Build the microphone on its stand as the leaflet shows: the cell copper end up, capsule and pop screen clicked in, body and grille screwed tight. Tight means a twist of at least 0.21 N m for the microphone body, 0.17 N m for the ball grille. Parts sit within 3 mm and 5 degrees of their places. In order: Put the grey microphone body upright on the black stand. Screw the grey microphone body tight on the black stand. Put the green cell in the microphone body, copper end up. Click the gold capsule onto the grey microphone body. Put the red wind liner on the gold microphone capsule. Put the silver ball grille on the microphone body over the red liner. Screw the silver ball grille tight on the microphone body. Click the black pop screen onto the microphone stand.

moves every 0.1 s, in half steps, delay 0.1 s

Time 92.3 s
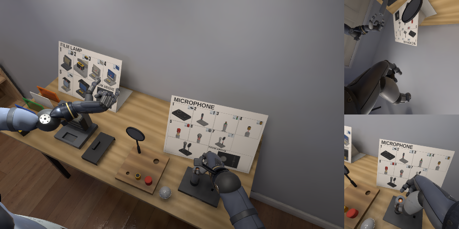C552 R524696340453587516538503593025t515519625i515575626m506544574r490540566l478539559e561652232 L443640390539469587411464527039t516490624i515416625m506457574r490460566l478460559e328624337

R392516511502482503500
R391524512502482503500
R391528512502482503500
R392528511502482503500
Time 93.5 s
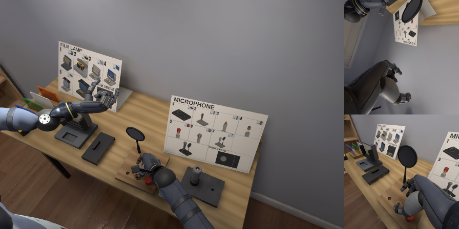C552 R465717345443582501501500600027t515518625i515576626m506544574r490540566l478539559e538675253 L443641390539469587411464527039t516490624i515416625m506457574r490460566l478460559e328624337

R500520500
hold
hold
hold
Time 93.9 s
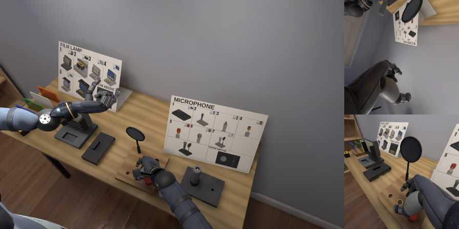C552 R465723345443582499499500600027t515518625i515576626m506544574r490540566l478539559e537675254 L443640390539469587411464527039t516490624i515416625m506457574r490460566l478460559e328624337

R501514497
R502530496
R501538497
R501538497
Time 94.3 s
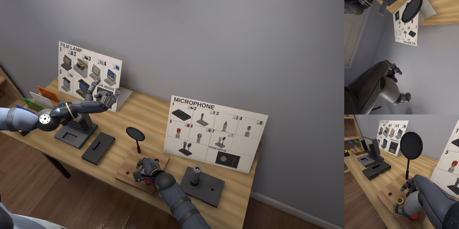C552 R465728344442582500499500600027t515518625i515576626m506544574r490540566l478539559e536676253 L443640390539469587411464527039t516490624i515416625m506457574r490460566l478460559e328624337

R501532497
R500524500
R500512500
R500504500
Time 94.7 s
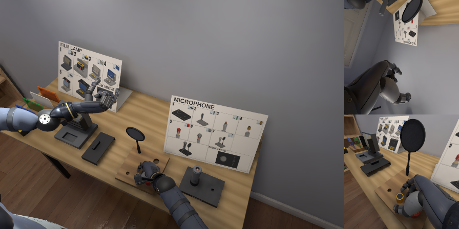C552 R465733344443582499499500600027t515518625i515576626m506544574r490540566l478539559e534677253 L443640390539469587411464527039t516490624i515416625m506457574r490460566l478460559e328624337

hold
hold
R500500500498498501500t500506500i500495500
Rt500507500i500494500
Ri500494500
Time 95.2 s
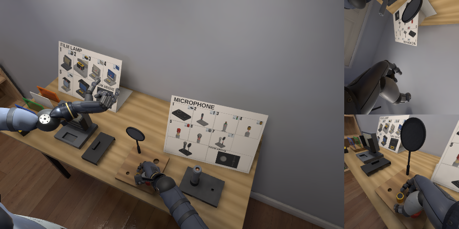C552 R465733344442582499498500600020t515522625i515572626m506544574r490540566l478539559e535677254 L443640390539469587411464527039t516490624i515416625m506457574r490460566l478460559e328624337

R500500500500502500500t500505500i500494500
R500498500500500500500t500505500i500494500
R499498498t500505500i500494500
Rt500505500i500494500
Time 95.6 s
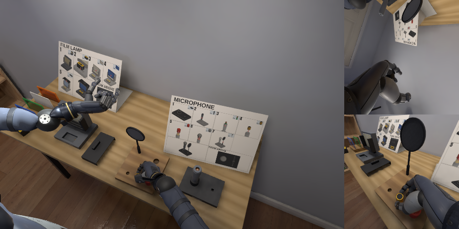C552 R465733344442582499498500600012t515528625i515566626m506544574r490540566l478539559e535677254 L443640390539469587411464527039t516490624i515416625m506457574r490460566l478460559e328624337

R500500500500502500500t500501499i500497499
Rt501509497i502489496m500500499r500500499l501500499
R499500498t501518494i503481493m500500497r500500497l501500497
Rt502524492i504478492
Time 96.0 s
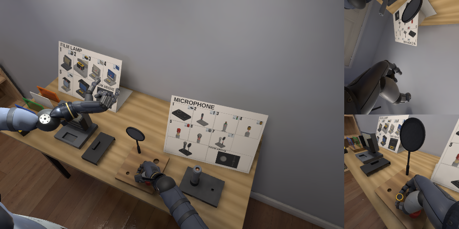C552 R465733344442582499499500600009t515529624i515563625m507544573r490540565l479539558e534677253 L443640390539469587411464527039t516490624i515416625m506457574r490460566l478460559e328624337

Rm500500497r500500497l501500497
R500498500m500500497r500500497
R500484500t504521493m500500497r500500497l500500498
R503468501m500500497r500500497l500500498
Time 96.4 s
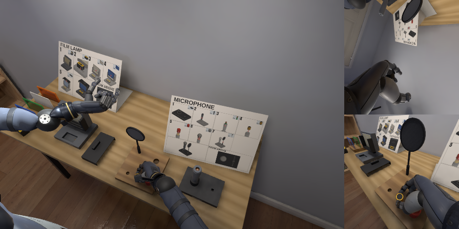C552 R465733344442582499499500600008t514530624i517563625m507544569r491540561l479539555e534677253 L443640390539469587411464527039t516490624i515416625m506457574r490460566l478460559e328624337

R510444501
R523424499m500500497r500501497l500501498e538474499
R552414495e558456493
R579416494m500500497r499501498
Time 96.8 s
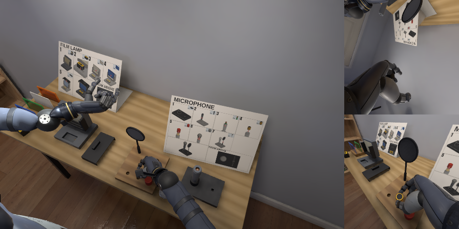C552 R471717344443582499499500600008t515530624i518563625m507544565r491541558l479540552e542671252 L443640390539469587411464527039t516490624i515416625m506457574r490460566l478460559e328624337

R601428494
R612440492t505522493m500501498r499501499l500501499
R616446491
R618448490
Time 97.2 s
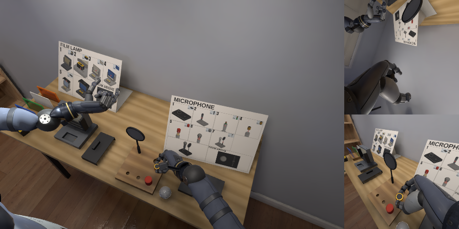C552 R491704343442582499499500600009t515530624i517563625m507545563r490541557l478541552e554661248 L443640390539469587411464527039t516490624i515416625m506457574r490460566l478460559e328624337

R616450491r500502499
R613452493
R601462494
R587474494
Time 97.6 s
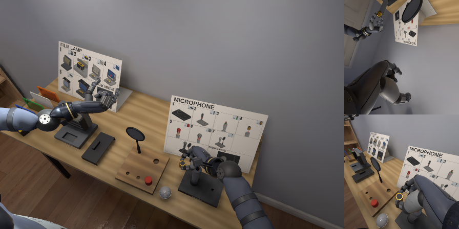C552 R518693341442582499499500600009t516530624i517564625m507545563r490543556l478541551e564647239 L443640390539469587411464527039t516490624i515416625m506457574r490460566l478460559e328624337

R561494494
R538510496
R518512498
hold
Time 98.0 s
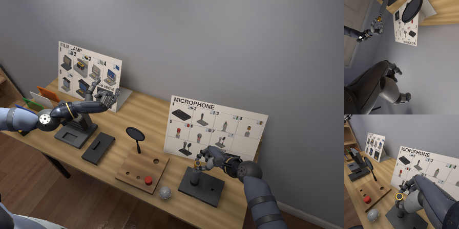C552 R528693340442581499499500600009t516530624i517564625m507545563r490543556l478541551e564646237 L443640390539469587411464527039t516490624i515416625m506457574r490460566l478460559e328624337

hold
R500500500501500497500
R500504500499500498500
R500508500496500498500
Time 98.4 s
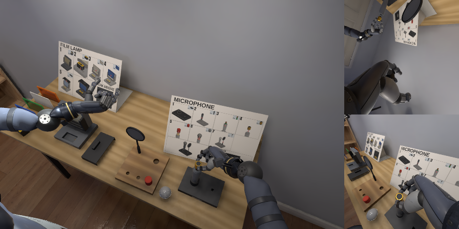C552 R528693340443582499498500600009t516530624i517564625m507545563r490543556l478541551e564646237 L443640390539469587411464527039t516490624i515416625m506457574r490460566l478460559e328624337

R500510500496500498500
R500512500
R499512498
R499512498
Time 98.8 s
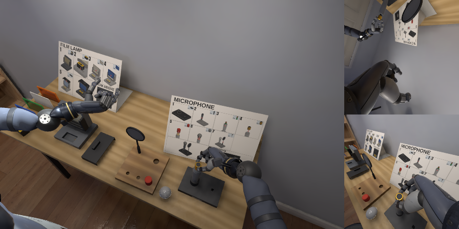C552 R528696340444583497498502600009t516530624i517564625m507545563r490543556l478541551e564646238 L443641390539469587411464527039t516490624i515416625m506457574r490460566l478460559e328624337

R500508500t505521492
hold
R500500500
hold
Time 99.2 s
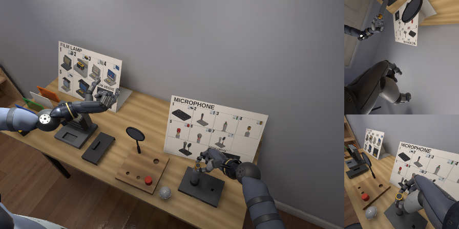C552 R528697340444583498499502600009t518531624i517564626m507545563r490543556l478541551e564647238 L443641390539469587411464527039t516490624i515416625m506457574r490460566l478460559e328624337

hold
R499502498
R499508498t502520493i502477491
R499512498
R499510498
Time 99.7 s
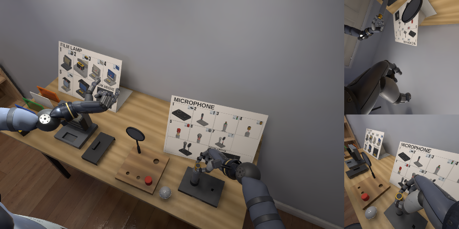C552 R528698340444583498499502600009t518531624i517564626m507545563r490543556l478541551e563647238 L443640390539469587411464527039t516490624i515416625m506457574r490460566l478460559e328624337

hold
R499506498497500499500
hold
hold
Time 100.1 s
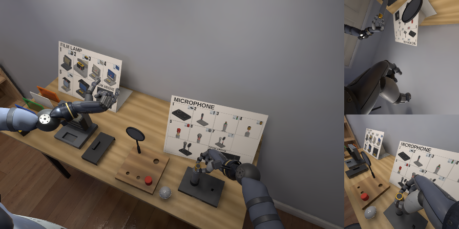C552 R528698340444583498499502600009t518530624i517563625m507545563r490543556l478541551e563648238 L443640390539469587411464527039t516490624i515416625m506457574r490460566l478460559e328624337

R499500498
R499498498
R499498498
hold
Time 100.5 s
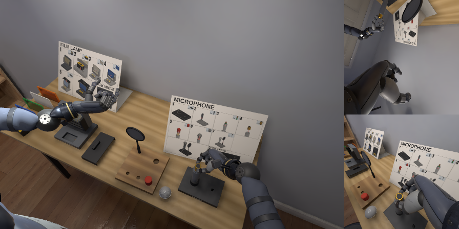C552 R528698340444583497499503600009t518530624i517564625m507545563r490543556l478541551e563647238 L443641390539469587411464527039t516490624i515416625m506457574r490460566l478460559e328624337

hold
R497498499500498500500t501511497i501488496
Rt501500500i500499500
R499498498t500499500i500501500
R499494498500502500500t501498500i501502500
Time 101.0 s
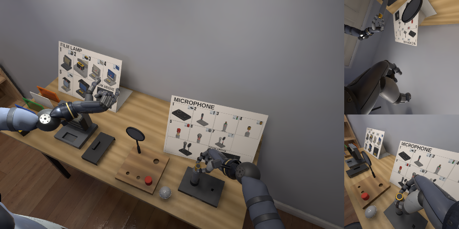C552 R528698340444583497498503600011t517529624i516565626m507545563r490543556l478541551e563647239 L443640390539469587411464527039t516490624i515416625m506457574r490460566l478460559e328624337

R499474498t501497500i501503500
R493454500t500492500i500507500m500499503r500499502l500499502
R458452501t498486500i499514500m500499507r500497503l501497503
R420462502i499511500m500498507r500499505l500498505e504490509
